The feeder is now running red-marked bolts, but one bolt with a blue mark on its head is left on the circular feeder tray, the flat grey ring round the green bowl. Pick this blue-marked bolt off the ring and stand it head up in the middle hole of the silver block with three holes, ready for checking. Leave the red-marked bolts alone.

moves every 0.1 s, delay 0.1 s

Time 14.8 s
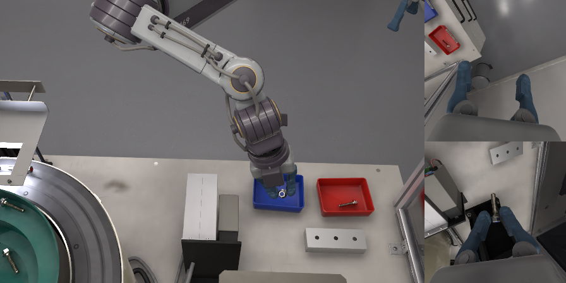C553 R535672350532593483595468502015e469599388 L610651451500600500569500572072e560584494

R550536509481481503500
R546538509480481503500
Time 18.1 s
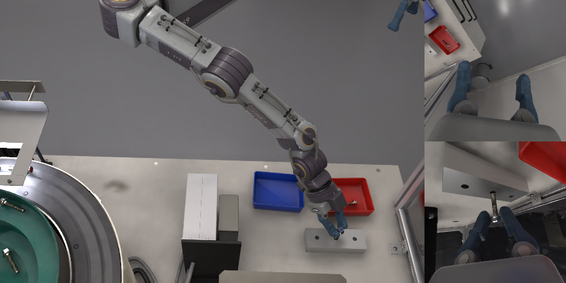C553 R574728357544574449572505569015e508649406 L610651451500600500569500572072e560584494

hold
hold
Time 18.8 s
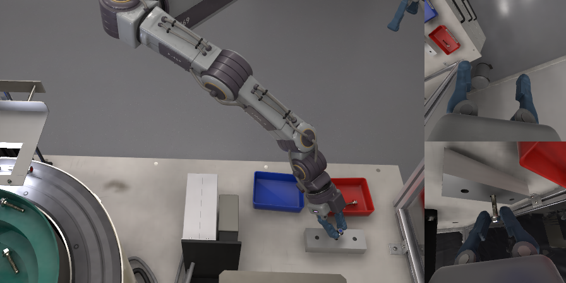C553 R575730357544574449572505569015e508652407 L610651451500600500569500572072e560584494

R499513500
R499510500
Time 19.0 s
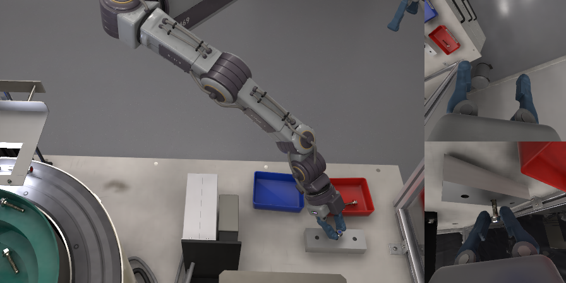C553 R575731357544574449572505569015e508655408 L610651451500600500569500572072e560584494

hold
R500503500
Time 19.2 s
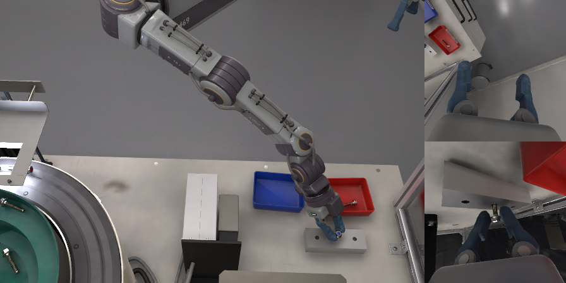C553 R574733357544574449572505569015e507657409 L610651451500600500569500572072e560584494

hold
hold
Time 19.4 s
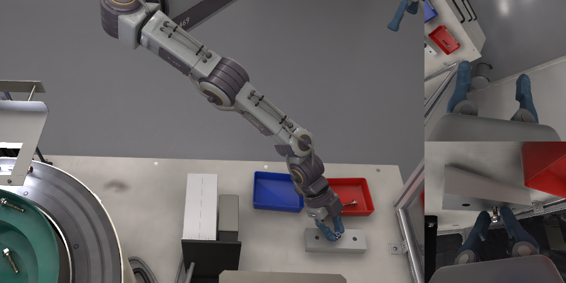C553 R574734357544574449572505569015e507658409 L610651451500600500569500572072e560584494

hold
hold
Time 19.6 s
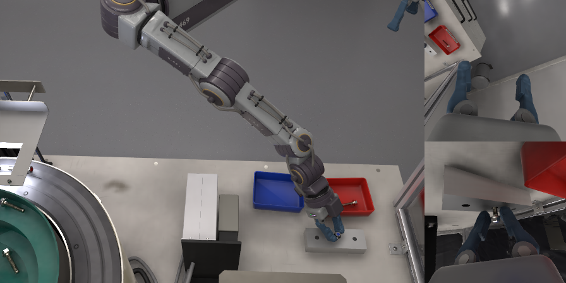C553 R574734357544574449572505569015e507659409 L610651451500600500569500572072e560584494

R500500500500500500521
hold
hold
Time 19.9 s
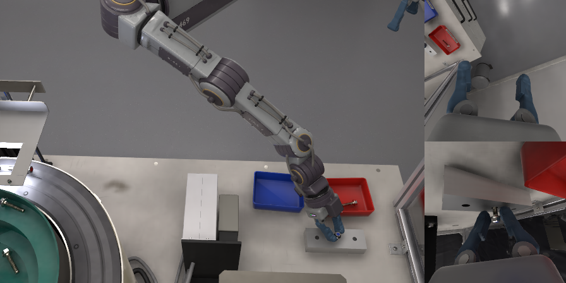C553 R574734357544574449572505569015e507659409 L610651451500600500569500572072e560584494

hold
hold
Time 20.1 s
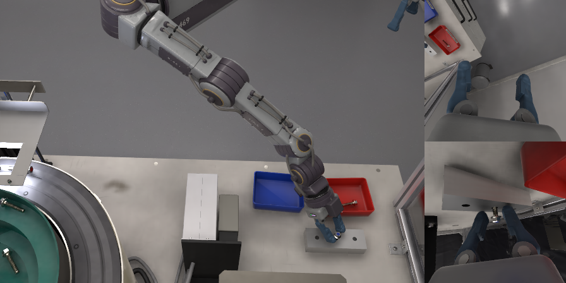C553 R574734357544574449572505569027e507659409 L610651451500600500569500572072e560584494

hold
R499496500
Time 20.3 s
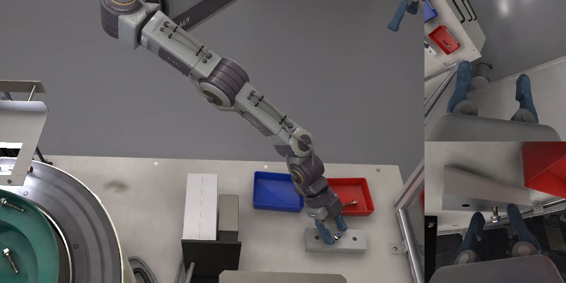C553 R574734357544574449572505569036e507659409 L610651451500600500569500572072e560584494

R498488500
R496477503500500500536
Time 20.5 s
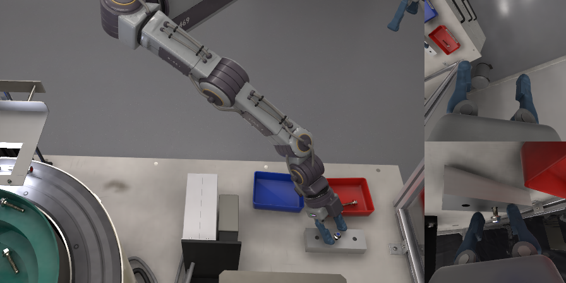C553 R574734357544574449572505569036e507658409 L610651451500600500569500572072e560584494

R494465508
R490456513
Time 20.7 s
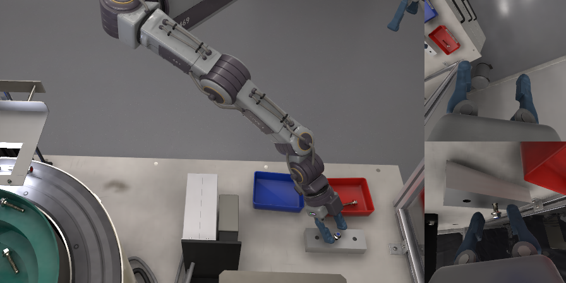C553 R574732357544574448572505569037e508653407 L610651451500600500569500572072e560584494

R485451517e495429486
R484452518e492437489
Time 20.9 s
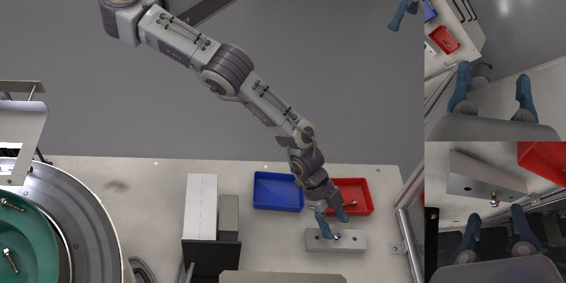C553 R573726358544573448572505569051e508644405 L610651451500600500569500572072e560584494

R485459517e491449493
R490471514
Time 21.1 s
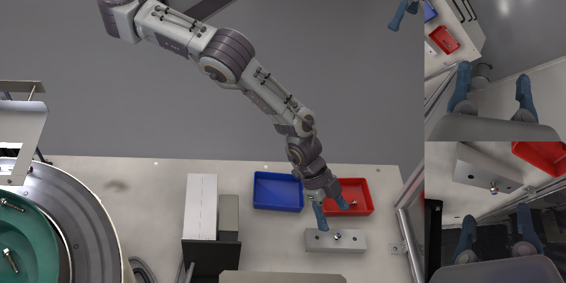C553 R570718361544573448572505569069e507633403 L610651451500600500569500572072e560583494

R494483509
hold
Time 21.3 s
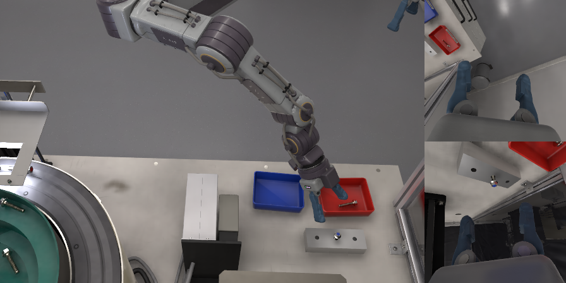C553 R568712363544573448572505569072e506626402 L610651451500600500569500572072e560584494

hold
hold
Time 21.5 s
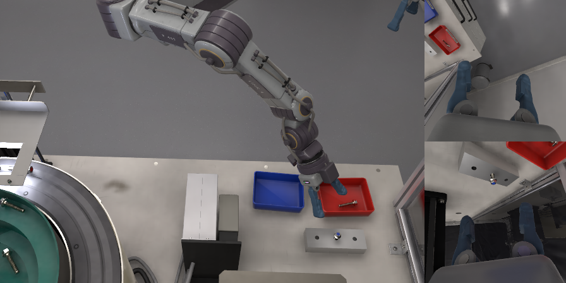C553 R568711365544574449572505569072e506624402 L610651451500600500569500572072e560584494

hold
hold
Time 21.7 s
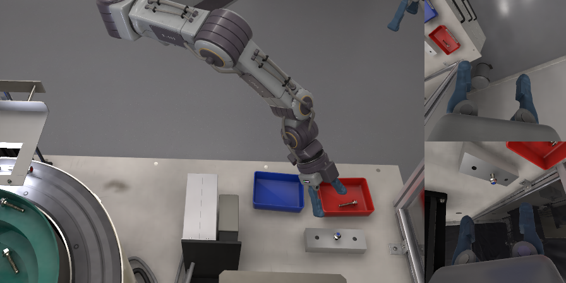C553 R568710365544574449572505569072e506624402 L610651451500600500569500572072e560584494

hold
hold
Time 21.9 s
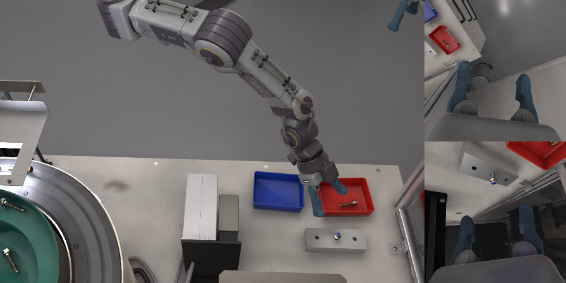C553 R568710365544574449572505569072e506624402 L610651451500600500569500572072e560584494

hold
hold
